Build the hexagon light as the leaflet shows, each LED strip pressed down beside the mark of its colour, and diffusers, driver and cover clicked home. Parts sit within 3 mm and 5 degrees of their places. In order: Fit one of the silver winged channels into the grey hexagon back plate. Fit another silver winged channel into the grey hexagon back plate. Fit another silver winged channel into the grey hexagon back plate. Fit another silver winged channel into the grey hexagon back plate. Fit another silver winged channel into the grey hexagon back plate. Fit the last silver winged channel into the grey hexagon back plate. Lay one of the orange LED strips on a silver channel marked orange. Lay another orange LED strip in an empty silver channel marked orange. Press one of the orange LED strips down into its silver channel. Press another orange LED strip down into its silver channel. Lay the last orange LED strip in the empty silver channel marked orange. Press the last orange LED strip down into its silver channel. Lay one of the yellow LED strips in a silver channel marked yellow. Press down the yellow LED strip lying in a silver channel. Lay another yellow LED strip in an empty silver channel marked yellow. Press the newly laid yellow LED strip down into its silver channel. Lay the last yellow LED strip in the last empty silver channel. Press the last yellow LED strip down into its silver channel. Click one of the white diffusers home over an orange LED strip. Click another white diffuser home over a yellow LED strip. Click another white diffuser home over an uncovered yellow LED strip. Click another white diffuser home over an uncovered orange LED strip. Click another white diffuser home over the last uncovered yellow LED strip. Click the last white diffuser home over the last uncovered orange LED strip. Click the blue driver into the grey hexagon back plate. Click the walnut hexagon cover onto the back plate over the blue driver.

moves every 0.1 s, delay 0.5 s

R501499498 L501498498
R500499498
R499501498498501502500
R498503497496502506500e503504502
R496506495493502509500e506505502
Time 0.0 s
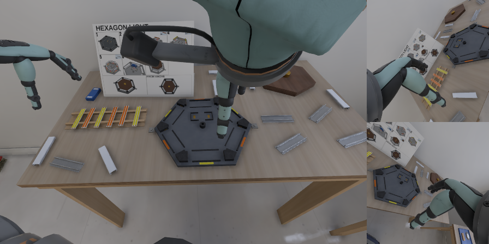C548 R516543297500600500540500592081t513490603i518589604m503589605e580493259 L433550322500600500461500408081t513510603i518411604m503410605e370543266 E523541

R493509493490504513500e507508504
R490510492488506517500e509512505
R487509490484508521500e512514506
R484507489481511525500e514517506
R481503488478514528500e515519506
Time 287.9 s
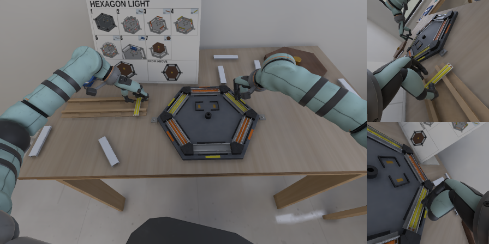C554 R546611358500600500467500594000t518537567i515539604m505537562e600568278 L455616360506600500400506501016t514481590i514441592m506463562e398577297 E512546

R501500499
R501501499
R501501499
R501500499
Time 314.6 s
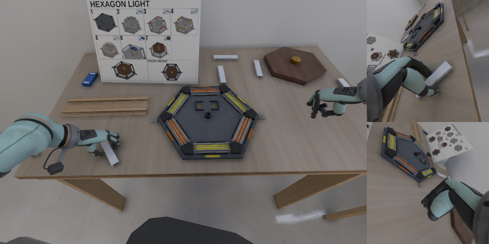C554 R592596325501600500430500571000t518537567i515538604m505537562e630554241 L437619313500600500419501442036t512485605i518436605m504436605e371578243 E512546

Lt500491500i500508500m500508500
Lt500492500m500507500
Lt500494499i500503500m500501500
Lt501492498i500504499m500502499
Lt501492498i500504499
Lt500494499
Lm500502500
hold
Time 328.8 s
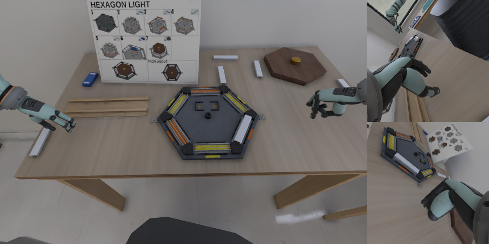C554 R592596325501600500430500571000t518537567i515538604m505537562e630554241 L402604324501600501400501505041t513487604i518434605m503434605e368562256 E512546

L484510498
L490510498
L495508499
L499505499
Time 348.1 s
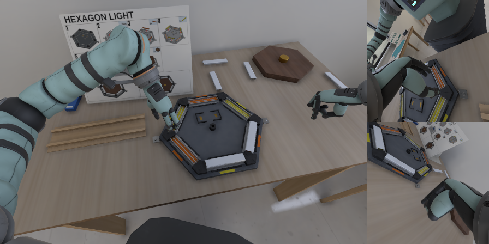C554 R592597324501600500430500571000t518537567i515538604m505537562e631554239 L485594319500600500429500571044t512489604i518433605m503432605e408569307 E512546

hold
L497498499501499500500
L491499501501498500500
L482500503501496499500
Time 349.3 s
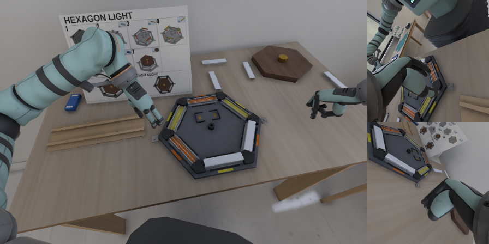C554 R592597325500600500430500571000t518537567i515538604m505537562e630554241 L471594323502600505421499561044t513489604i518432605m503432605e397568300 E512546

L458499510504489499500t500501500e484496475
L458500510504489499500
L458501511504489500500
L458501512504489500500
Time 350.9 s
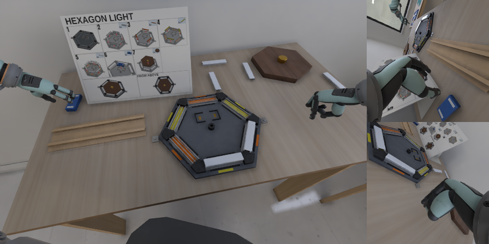C554 R592597326501600500430500571000t518537567i515538604m505537562e630554241 L397598350501596529400501501045t512490604i518432605m503431605e372567268 E512546

L500511507
L501508504
L501506502
hold
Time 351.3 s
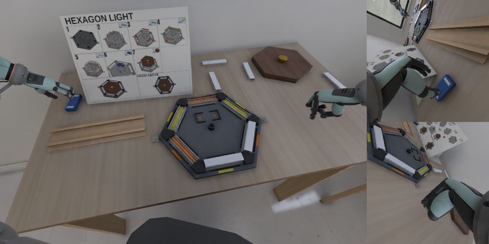C554 R592597325501600500430501571000t518537567i515538604m505537562e630554241 L389606361501596529400501499045t512490604i518432605m503431605e379569279 E512546

L501500500
hold
hold
hold
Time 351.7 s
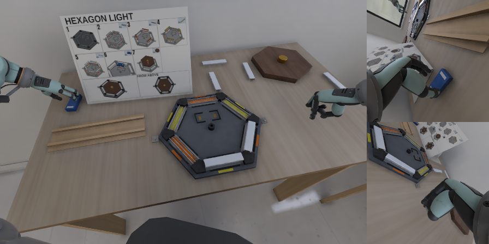C554 R592597325501600500430500571000t518537567i515538604m505537562e630554241 L389612364500596529400501499045t512490604i518432605m503431605e383572284 E512546

L500498498
hold
L500500499
L500502500
L500502501
L500503501
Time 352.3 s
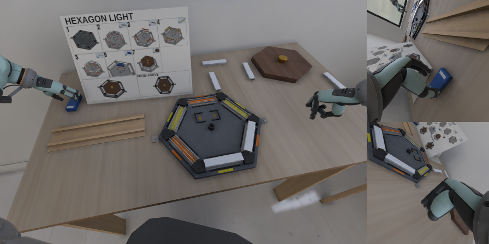C554 R592597325501600500430500571000t518537567i515538604m505537562e630554241 L389613365500596529400500499045t512490604i518432605m503431605e383572284 E512546

L500503501
L501503501
L501503500
L500503500
L499503499
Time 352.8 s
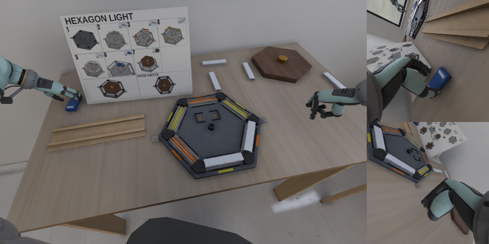C554 R592597325501600500430500571000t518537567i515538604m505537562e630554241 L389614365500596529400501499045t512490604i518432605m503431605e384573285 E512546

L500503498
L501502499
L501501499
L501500498
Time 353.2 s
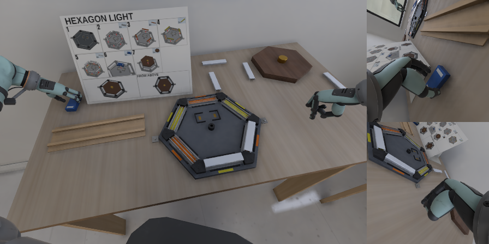C554 R592597325501600500430500571000t518537567i515538604m505537562e630554241 L389616366500596529400501499045t512490604i518432605m503431605e385573286 E512546

hold
hold
hold
hold
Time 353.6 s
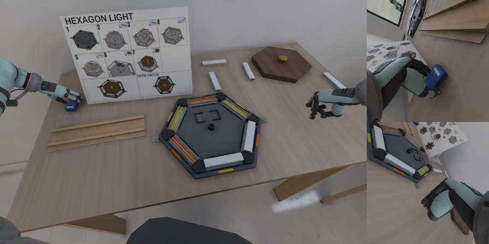C554 R592597325501600500430500571000t518537567i515538604m505537562e630554241 L389618366500596529400501499045t512490604i518432605m503431605e386574286 E512546

hold
L502498499
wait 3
Lt500494500i500506500m500506500
Lt500488500i500511500m500511500
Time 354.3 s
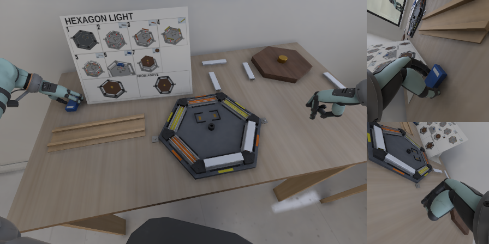C554 R592597325501600500430500571000t518537567i515538604m505537562e630554241 L389619366500596529400500499045t512490604i518432605m503431605e386574286 E512546

Lt500488500i500511500m500512500
Lt500496500i500502500m500501500
Lt501492498i499503499m500499499
Lt501486497i499506498m501501498
Lt501487497
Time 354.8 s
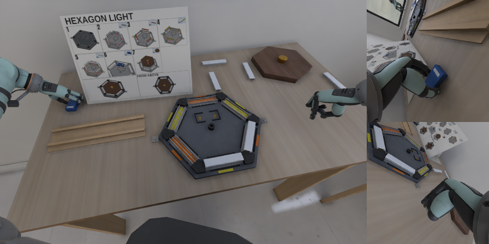C554 R592597325501600500430500571000t518537567i515538604m505537562e630554241 L389619366500596529400500499040t513487604i518435605m503434605e386575286 E512546

Lt501487497i500511498m500506499
hold
hold
L501495497
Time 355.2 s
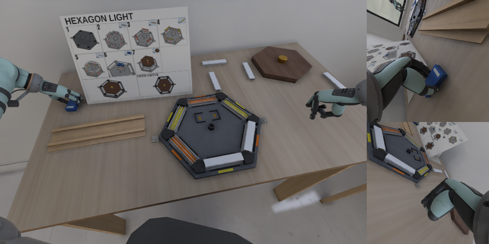C554 R592597325501600500430500571000t518537567i515538604m505537562e630554241 L389619366500596529400500499033t513483605i518438606m503437605e386575286 E512546

L501490496
L501484494
L502478490
L506474482
L510473474500500500500
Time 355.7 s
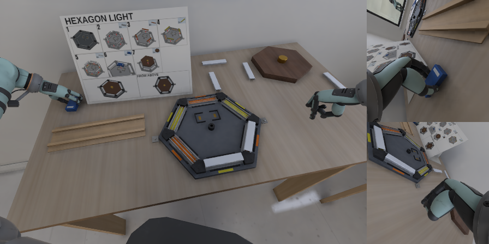C554 R592597325501600500430500571000t518537567i515538604m505537562e630554241 L389618366500596529400500499031t513483604i518439605m503438605e386575286 E512546

L514477469
L518482467
L526487472499499499500
L535491479499497499500
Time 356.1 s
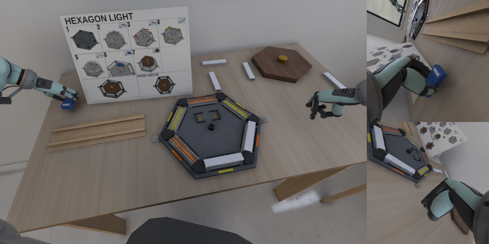C554 R592597325501600500430500571000t518537567i515538604m505537562e630554241 L390611363500596530400500499031t513483604i518439605m503439605e382573282 E512546

L540494489500495499500
L542495497500494499500
L542496502500494499500
L542497505500494499500
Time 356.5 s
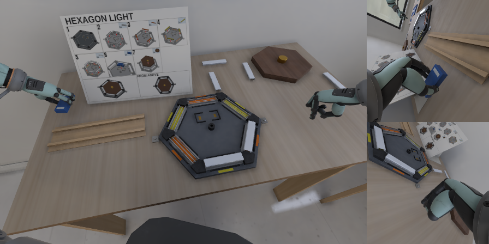C554 R592597325501600500430500571000t518537567i515538604m505537562e630554241 L397603350499595530400499498031t513483604i518439605m503439605e374569269 E512546

L543497506500493499500
L542498507500493499500e510507521
L542498508501493499500
L542498510501493500500
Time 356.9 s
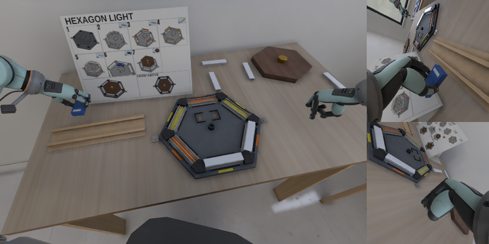C554 R592597326501600500430500571000t518537567i515538604m505537562e630554241 L414601346496596529401499490031t513483604i518439605m503439605e372569264 E512546

L539498510501494500500
L535498508501494499500
L529498507501495499500
L523498506501496499500
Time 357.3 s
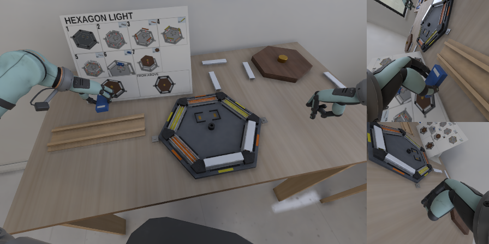C554 R592597325501600500430501571000t518537567i515538604m505537562e630554241 L433600349494596528402499480031t513483604i518439605m503439605e375570271 E512546

L518498505500497499500
L514498503500498500500
L509498502501498500500
L506498501e507506504
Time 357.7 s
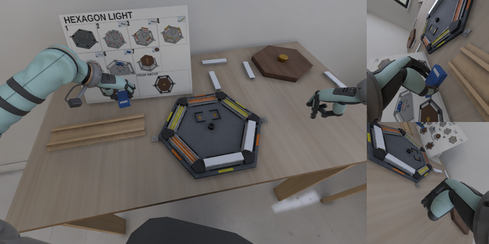C554 R592596325501600500430500571000t518537567i515538604m505537562e630554241 L449600353491596528405499470031t513483604i518439605m503439605e381572282 E512546

L503499500
L501499499
hold
hold
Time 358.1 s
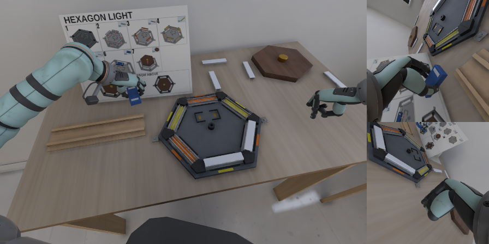C554 R592596325501600500430500571000t518537567i515538604m505537562e630554241 L456600355490596527406499466031t513483604i518439605m503439605e386573288 E512546

hold
hold
hold
hold
hold
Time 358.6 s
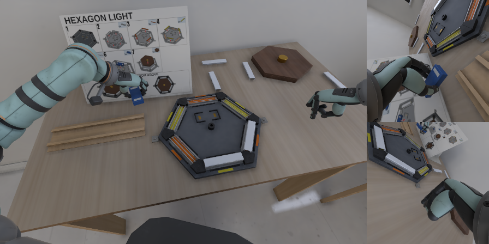C554 R592597325501600500430500571000t518537567i515538604m505537562e630554241 L458601356490596528406500465031t513483604i518439605m503439605e388575289 E512546

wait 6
B501495504
B503486510
B504476517
B506467524
B508459530
B510451535
B511445540
B512441543
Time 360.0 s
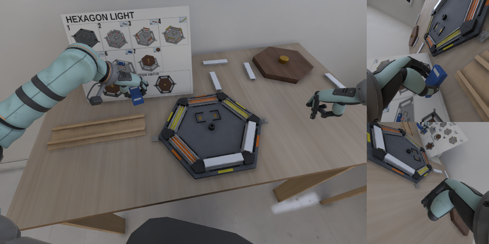C554 R592596325501600500430501571000t518537567i515538604m505537562e632554241 L458601356490596528406501465031t513483604i518439605m503439605e390575289 E512546

B513438545
B514436547
B514436547
B513437546
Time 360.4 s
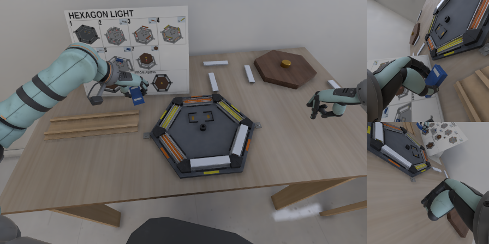C554 R592597325501600500430500571000t518537567i515538604m505537562e631554241 L458600356490596528406500465031t513483604i518439605m503439605e389575289 E512546

B512440543
B511444540
B510450536
B509457531
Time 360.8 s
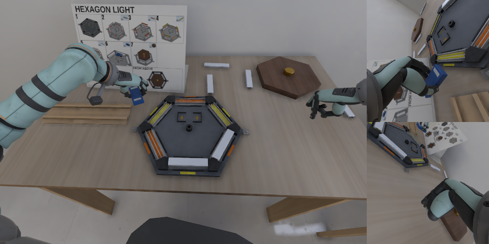C554 R592597326501600500430500571000t518537567i515538604m505537562e630554241 L458600356490596528406500465031t513483604i518439605m503439605e388575289 E512546

B507466525
B504475518
B503484512
hold
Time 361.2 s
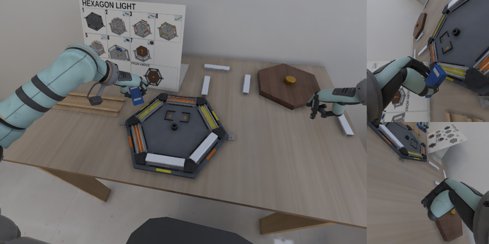C554 R591597325500600500430500571000t518537567i515538604m505537562e629554241 L457600356490595528406500465031t513483604i518439605m503439605e387575289 E512546

hold
hold
hold
hold
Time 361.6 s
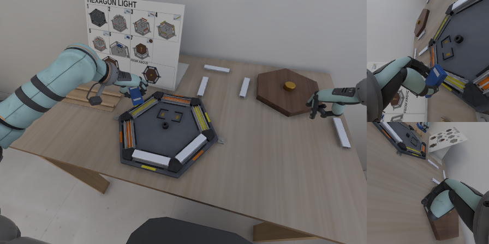C554 R591597325500600500430500571000t518537567i515538604m505537562e628554241 L457600356490596528406500465031t513483604i518439605m503439605e386575288 E512546

hold
hold
hold
hold
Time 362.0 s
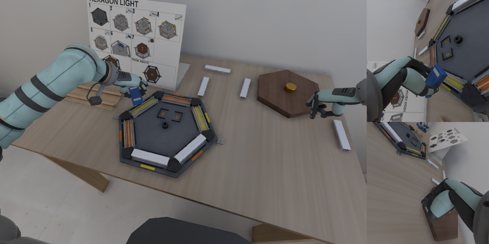C554 R592597325501600500430501571000t518537567i515538604m505537562e630554241 L457601356490596528406500465031t513483604i518439605m503439605e388575288 E512546

E491500
E469500
E442500
E426500
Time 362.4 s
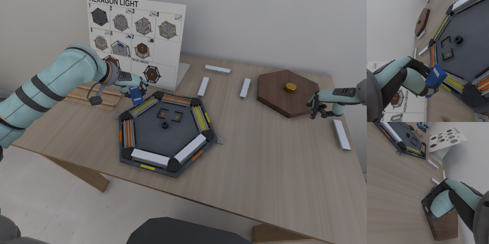C554 R592597325500600500430500571000t518537567i515538604m505537562e630554241 L457600356490596528406500465031t513483604i518439605m503439605e388575289 E512546

E433500
E457500
hold
hold
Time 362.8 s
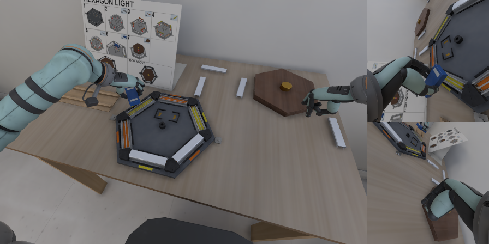C554 R587597329501600500427500568000t518537567i515538604m505537562e629554246 L452600354489596527408500461031t513483604i518439605m503439605e386575284 E510546

hold
hold
hold
hold
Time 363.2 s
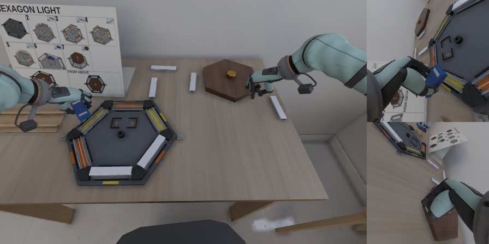C554 R557597349501600500411500545000t518537567i515538604m505537562e620554281 L420600336482596523422500438031t513483604i518439605m503439605e375575250 E493546

Rt500500501i499502501
Rt500501508i499511503m500500505
Rt498490527i499523504m499506522
Rt496468536i501539502m498528539
Rt496454526i502537498m498547536
Ri504525497m499543520
Rt499480500i503515496 Lt500486498
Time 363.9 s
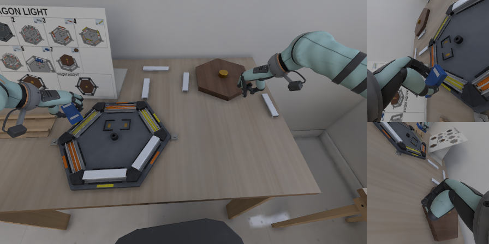C554 R554597351501600500410500543000t518537568i515539604m505537562e618554284 L417600334481596523424500436031t513483604i518439605m503439605e375575247 E492546

Rt500492499i502507498m501513500
hold
Rt500498500
hold
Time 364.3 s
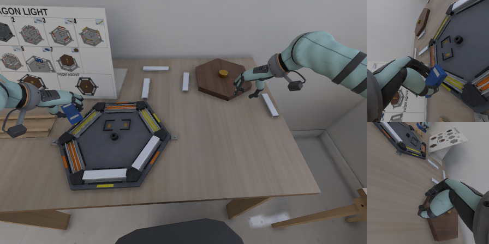C554 R554597351501600500410500543042t514512604i515575608m503559601e618554284 L417600334481596523424500436031t513483604i518439605m503439605e375575247 E492546

hold
R503499500500499500500i500499500
R507500501500497500500t500504501i500496501m500498499
R512501503500494500500i500495502m500499500
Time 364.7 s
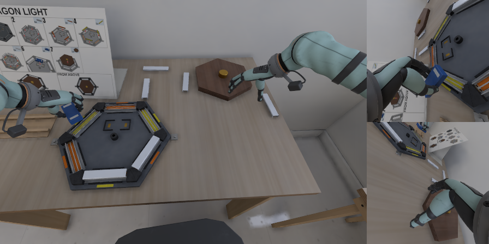C554 R554597351501600500410500543081t513490604i518589604m503588606e618554284 L417600334481596523424500436031t512483605i518440605m503439605e375575247 E492546

R519503505500491500500t500507502i500493502m500499500
R526505506500489500500t500506500i500494500m500496500
R531506507500487500500i500494500m500492500
R533509507500485500500i500498499m500488500
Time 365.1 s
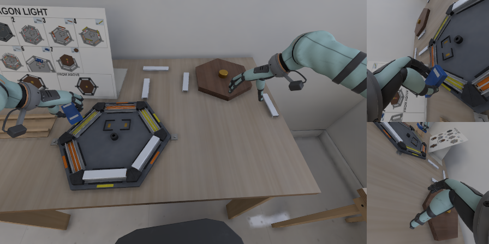C554 R555597351500600500409500542081t513490603i518588604m504589606e618554284 L417600334481596523424500436031t512483605i518440605m503439605e375575247 E492546

R533511508500485500500t500504500i500495500m500488500
R531512508500486500500t500505500i500496500m500490500
R529514507500487500500t500508500i500494500m500495500 Lt502486497i499509498
R524515506500489499500t500510500m500495500
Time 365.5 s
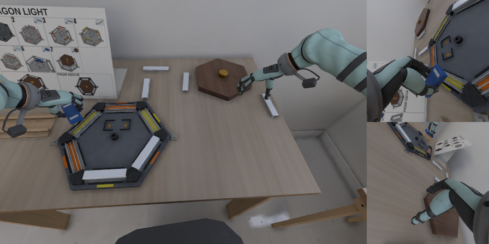C554 R564599354500600500404500528072t513498605i518580606m504586605e618556284 L417600334481596523423500436031t512483605i518440605m503439605e375575247 E492546

R519515505500492499500t500505500i500496500m500495500
R513514503501495499500t500504500i500496500
R507511501501497499500t500503500i500496500
R503508499500498499500t500501500i500499500
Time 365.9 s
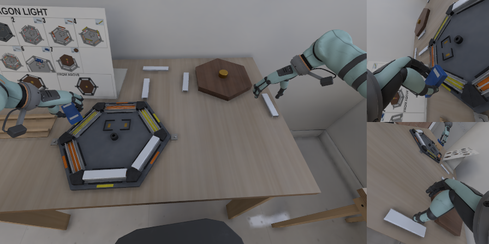C554 R579605358499600500400499505059t513502605i518575606m504572605e615560287 L417600334481596523424500436031t512483605i518440605m503439605e374575247 E492546

R502505499t500505500i500497500m500498500
R501503499t500501500i500498500m499500500
Rt500503500i500497500m500499500
R499499499t500499500i500499500m500501500
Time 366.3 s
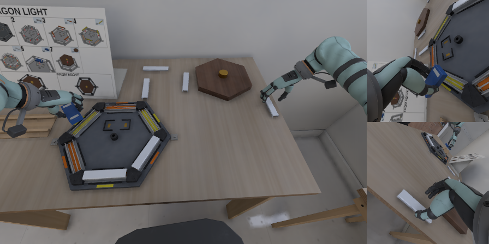C554 R586612360498600500400498494046t513509605i518570606m504567605e610563292 L417600334481596523424500436031t512483605i518439605m503439605e374575247 E492546

hold
hold
Rt500503500i500497500m500497500
R500500499t500504500m500498500
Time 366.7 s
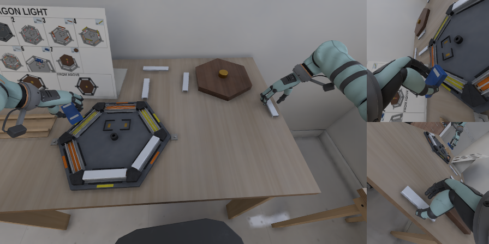C554 R587615360499600500400499493041t513513605i518567606m503566605e608564293 L417600334481596523424500436031t512483605i518439605m503439605e374575247 E492546

R500503499t500502500m500498500
R500504499t500503500i500497500m500499500
R500503499t499500500i500500499
R500502499
Ri500501500
R499500499
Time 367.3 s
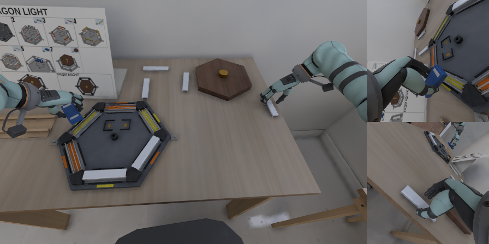C554 R587616360499600500400499493037t513515605i518564606m504565605e608565293 L417600334481596523424500436031t512483605i518439605m503439605e374575247 E492546

R499500499
R500500499
R500500499
R500500498
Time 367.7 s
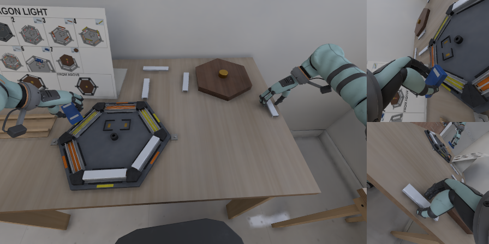C554 R587618360499600500400499493036t513515605i518563605m504564605e607566293 L417600334481596523424500436031t512483605i518439605m503439605e374575247 E492546

R500500498
hold
R500498499t501500500
hold
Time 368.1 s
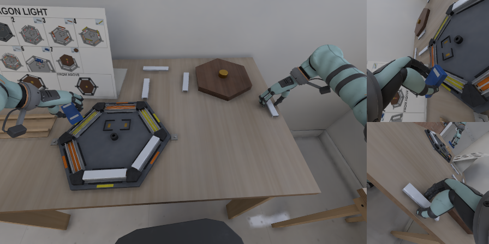C554 R587618360499600500400499493036t512515605i518563605m504564605e607566293 L417600334481596523424500436031t512483605i518439605m503439605e374575247 E492546

hold
hold
hold
hold
Rt500503500i500498500m500498500
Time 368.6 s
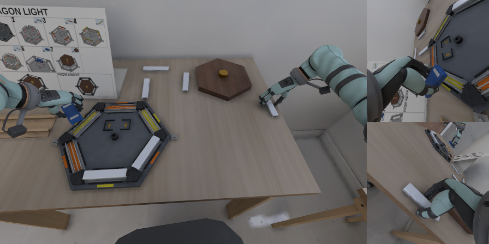C554 R587618360499600500400499493036t512515605i518563605m504564605e607566294 L417601334481596523424500436031t512483605i518439605m503439605e375575247 E492546

Rt500508500i500492500m500492500
R499498499m500493500
Rt500505499i500497499m500498499
Rt500507498i500496499m500498499 Lt500486496i500509498
Rt500507498i500496499m500498499
hold
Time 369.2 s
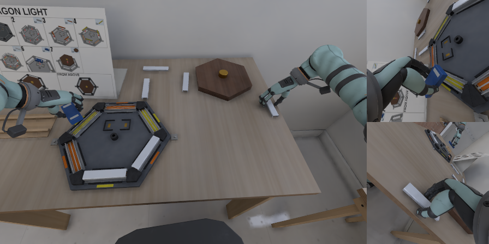C554 R587618360499600500400499493034t513516605i518562605m504563605e607566293 L417600334481596523424500436031t512483605i518439605m503439605e374575247 E492546

Rt500504499
Ri500496499
hold
hold
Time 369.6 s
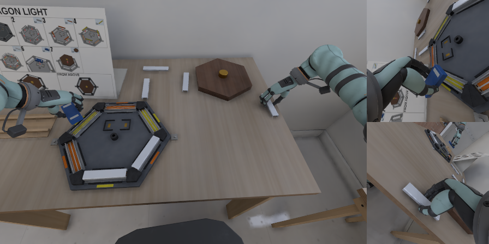C554 R587618360499600500400499493022t513523604i518557605m504558605e607566294 L417600334481596523424500436031t512483605i518439605m503439605e374575247 E492546

hold
hold
hold
hold
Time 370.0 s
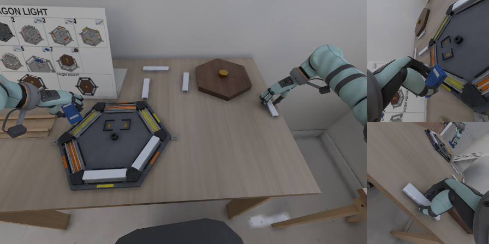C554 R587618360499600500400499493021t513523604i518556605m504557605e607566294 L417600334481596523424500436031t512483604i518440605m503439605e374575247 E492546

hold
Lt502486497
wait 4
R499495498t501505499
R498490497
R493483496501499500500
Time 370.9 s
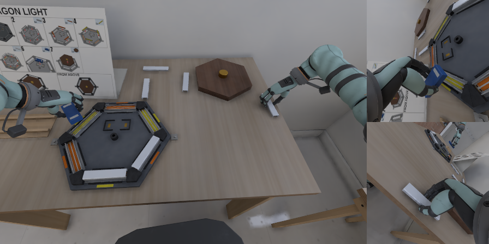C554 R587618360499600500400499493021t513523604i518556605m504557605e607566294 L417600334481596523424500436031t512483604i518439605m503439605e374575247 E492546

R487478495501498500500
R477478494500497501500
R468480494500496501500
R462483494500496501500
